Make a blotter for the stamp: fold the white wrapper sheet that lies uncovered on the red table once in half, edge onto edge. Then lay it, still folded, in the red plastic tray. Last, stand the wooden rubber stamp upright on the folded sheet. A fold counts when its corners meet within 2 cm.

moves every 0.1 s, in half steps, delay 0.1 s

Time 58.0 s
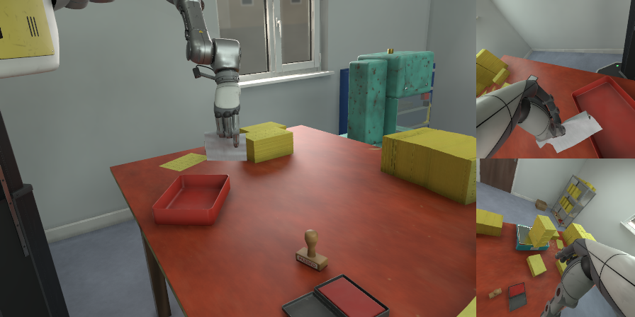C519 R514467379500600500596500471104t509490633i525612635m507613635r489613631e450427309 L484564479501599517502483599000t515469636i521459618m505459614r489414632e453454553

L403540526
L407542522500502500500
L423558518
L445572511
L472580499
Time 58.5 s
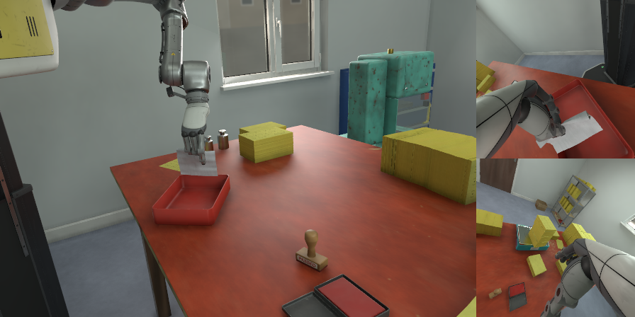C519 R514467379500600500596500471104t509490633i525612635m507613635r489613631e450427309 L461578485501599517507483598000t515469636i521459618m505459614r489414632e444460558

L491578486
L495566472
L495554461
L495544461
L496538462
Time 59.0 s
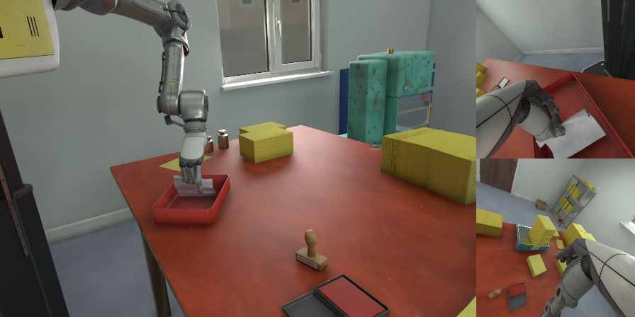C519 R515468379500600500596500471104t509490633i525612635m507613635r489613631e450427309 L459597479501599517507483598000t515469636i521459618m505459614r489414632e444480555

L495532466
L495528472
L497522479
L496516483
L497508492
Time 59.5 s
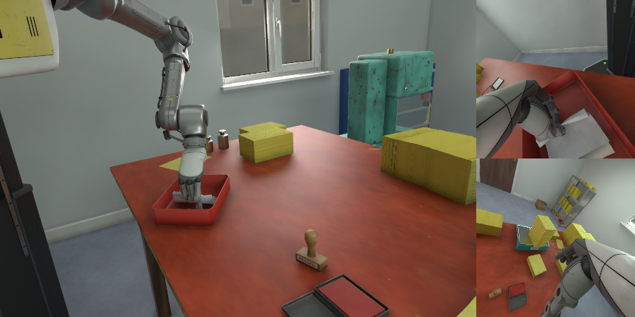C519 R514467379500600500596500471104t509490633i525612635m507613635r489613631e450427309 L458605472501599517507483598000t515469636i521459618m505459614r489414632e444493551

hold
hold
L497500497497500500500t501497498i503482515m501476521r500516500
Lt500500498i504462520m502467523r500512500
L498500499494500500500t499505498i503455515m502465517r500507499
L499498502492500501500t498510499i501479503m501478504r500496499
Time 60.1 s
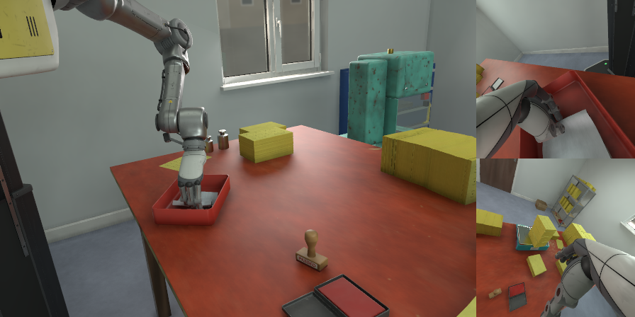C519 R514467379500600500596500471104t509490633i525612635m507613635r489613631e450427309 L458606471501599516507484599011t516466634i524440633m506438633r489426632e444495551

L499494502492500501500t498511500i500495498m500490499r500492500
L497490503492500501500t498510500i500500498m499495498r500491500
L498482506490500499500
L499474507490500499500m500499499
L498464509490500502500
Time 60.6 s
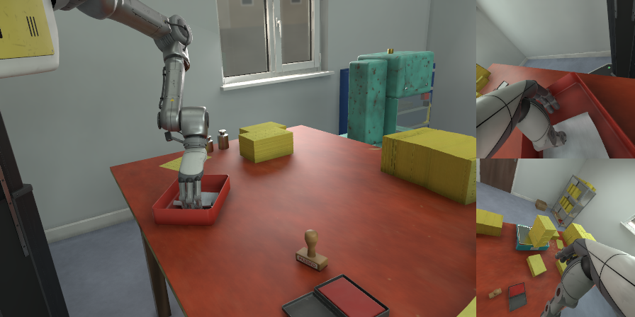C519 R514467379500600500596500471104t509490633i525612635m507613635r489613631e450427309 L458604472501600507507493599048t513481634i525417635m506416635r489417631e444491552

L498460509492500501500
L498472506
hold
hold
hold
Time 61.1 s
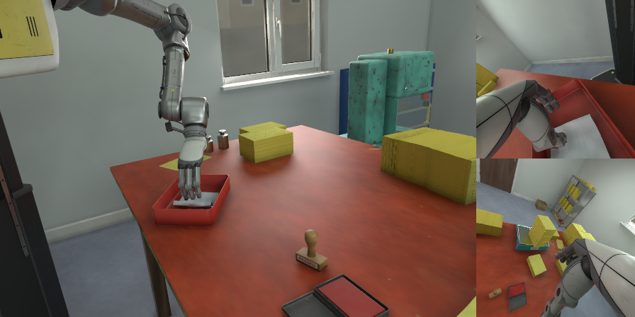C519 R514467379500600500596500471104t509490633i525612635m507613635r489613631e450427309 L459597474500600501507499600049t513482634i525416635m507416635r489416631e444483555

hold
hold
L505500515500510503500t499504500i500497500m500497500r500496500
L513500530500520503500t499507500i500493500m500493500r500493500
L520500538503524503500t498510500i500490500m500490500r500490500
L520500541506522502500t498511500i500489500m500489500r500490500
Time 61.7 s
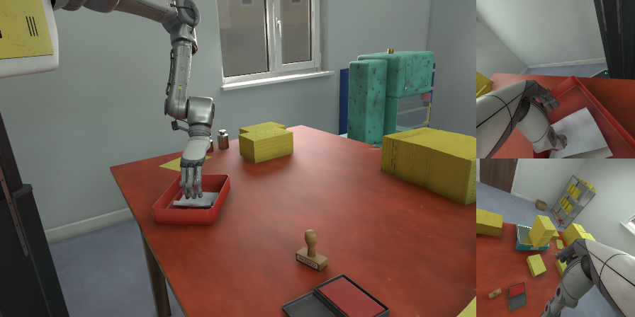C519 R514467379500600500596500471104t509490633i525612635m507613635r489613631e450427309 L460598478499600501516499599059t512487634i525411635m507411635r489410631e453478551

L515498534509514502500t498511500i500490500m500490500r500490500
L506500524511506502500r500493500
L500504516511502502500
L498508511510500501500
L499514504
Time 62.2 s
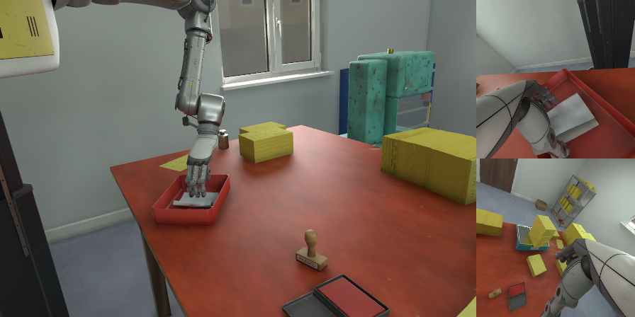C519 R514467379500600500596500471104t509490633i525612635m507613635r489613631e450427309 L464599486498600509525492596084t510499634i525399635m507399635r489398631e467468543

L499520502
L498522499
L497520497
L497518500
L496518502
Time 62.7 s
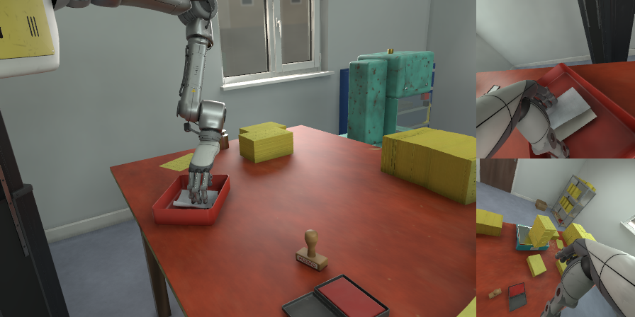C519 R515468379500600500596500471104t509490633i525612635m507613635r489613631e450427309 L464604486498599510525490596084t510499634i525399635m507399635r489398631e467473542

L497518500
L497516500m499499501
L497510497
L497508500
Li500499500m499497502
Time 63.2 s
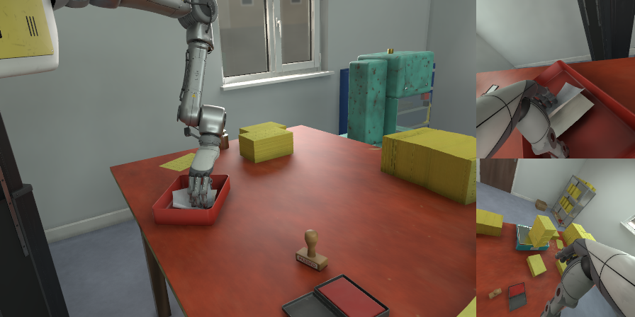C519 R514467379500600500596500471104t509490633i525612635m507613635r489613631e450427309 L464608486498600509525492597082t510499634i525400635m507401634r489398631e468476540

Li500498500m500496502
Lm500495502
Li500498500
Li500498500m499494502
L499500502
L500490500i500498500m500494502
L498480499i500499500m500494501
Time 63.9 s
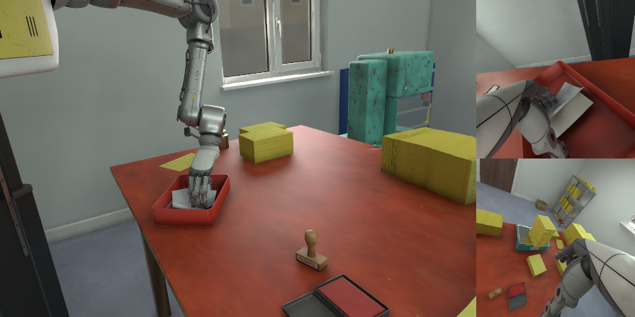C519 R514467379500600500596500471104t509490633i525612635m507613635r489613631e450427309 L464607486498600509525492597084t510499634i525398636m506400636r489398631e468475540

L497470497i500501500m500498500
L497464495m500503499
L495464493499500502500
L495468493496500502500m500503499
L495474490496500502500
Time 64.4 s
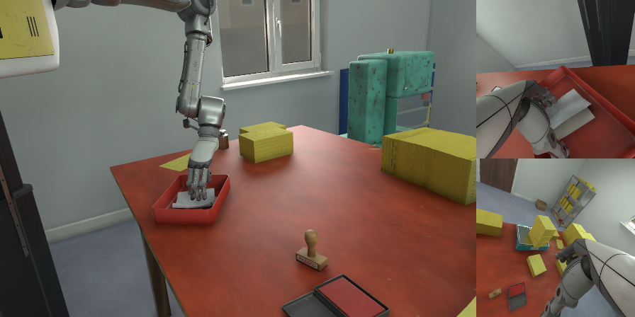C519 R514467379500600500596500471104t509490633i525612635m507613635r489613631e450427309 L464600486498600510525491596085t510499634i525399636m506397636r489398631e467469542

L495484493
L495492496
hold
hold
hold
hold
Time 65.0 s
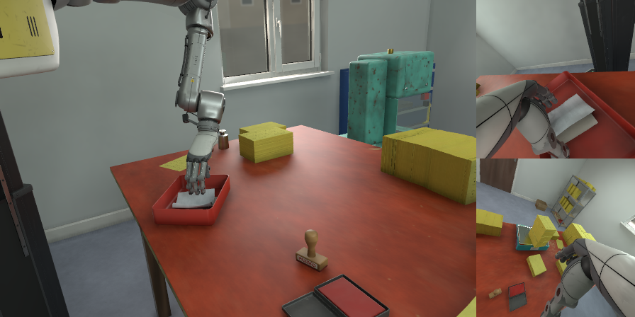C519 R514467379500600500596500471104t509490633i525612635m507613635r489613631e450427309 L463596485497600508525493597084t510499634i525399636m506399635r489398631e468466542

hold
L498500496
hold
hold
L493498496498500499500r500501500
L484500488493498496500t501496500i500503500m500504500r500504500
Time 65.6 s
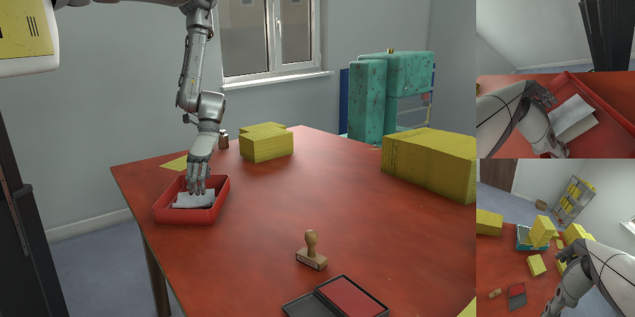C519 R514467379500600500596500471104t509490633i525612635m507613635r489613631e450427309 L464597484497600508525493597084t510499634i525399636m506399635r489398631e468466541

L473500482487496494500t501495500i500504500m500505500r500505500
L466502475483494495500t501495500i500504500m500505500r500505500
L463506470482494500500t501496500i500505500m500504500r500504500
L468516470485494502500t500496500i500502500m500501500
L480522474489494501500t501486500i500507500m500504500
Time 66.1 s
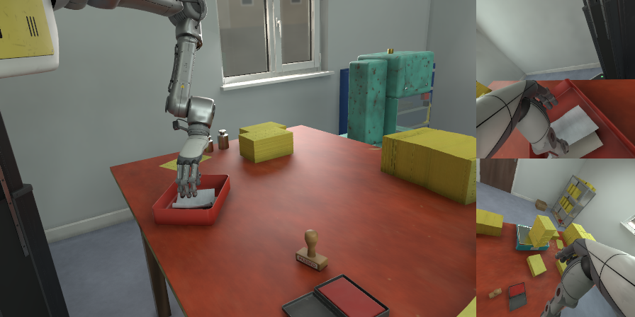C519 R514467379500600500596500471104t509490633i525612635m507613635r489613631e450427309 L457598478499600495521505598072t511493634i525405636m506405635r489405631e459473548

L489526485t500499500i500501500m501500500
L493528496497500500500m500501500
L496526502i500498500
L499522504
L499518504
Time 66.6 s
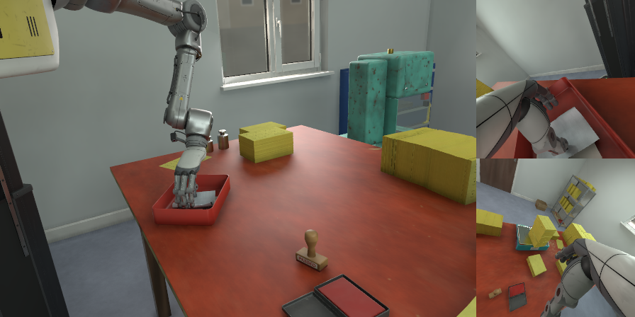C519 R514467379500600500596500471104t509490633i525612635m507613635r489613631e450427309 L455606476498600490519510598068t512491634i525406636m506406635r489406631e458481547

L497514503
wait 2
L497502500
Lt500502500
hold
L501502498
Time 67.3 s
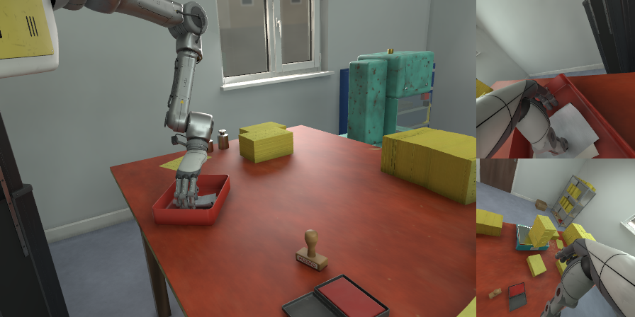C519 R514467379500600500596500471104t509490633i525612635m507613635r489613631e450427309 L455608477498600491519509598068t512490634i525406636m506406635r489406631e458483546

L504502498
L508500497t499503501
L512500495
L512502495
L511502496500500500500t500502500
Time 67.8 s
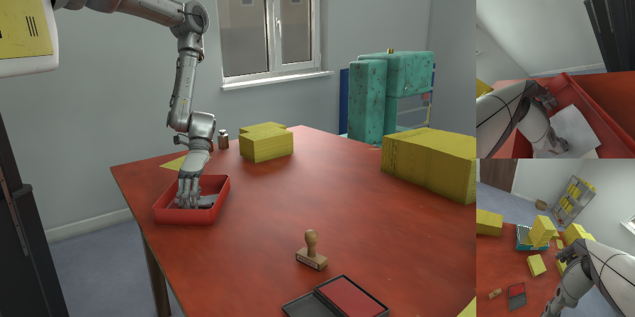C519 R514467379500600500596500471104t509490633i525612635m507613635r489613631e450427309 L457608477498600491519509598069t512492634i525406636m506406635r489406631e460482545

L512502495
L512502495
L511502496t500500499
L508502497
L504502495t500499500
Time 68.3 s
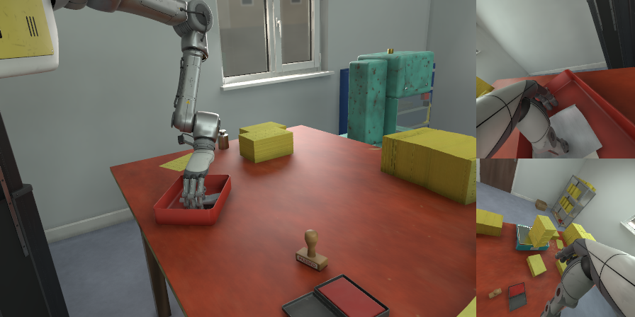C519 R514467379500600500596500471104t509490633i525612635m507613635r489613631e450427309 L461608476498600492519508598071t511493634i525406636m506406635r489406631e463482543

hold
hold
Lt500498500
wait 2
L498500499t500498500
Lt500497500
L500500497
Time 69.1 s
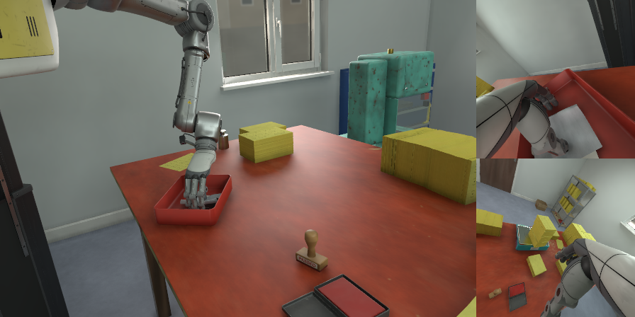C519 R514467379500600500596500471104t509490633i525612635m507613635r489613631e450427309 L462608476498600492519508598070t511493634i525406636m506406635r489406631e464482542

hold
L501498496t500498501
L503498497
hold
hold
